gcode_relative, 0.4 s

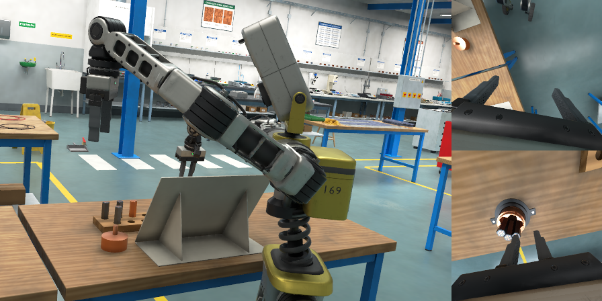R 313 -676 146, 10 -16 -98, 88 48 1, 30. L 502 234 448, 0 0 -100, 0 100 0, 110. Base. Camera 302 1314 637, -7 -98 -18, -99 5 12

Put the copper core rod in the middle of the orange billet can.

T1 G91 G1 X55.0 Y70.4 Z-4.5 A3.2 B1.9 C0.7 S29.7
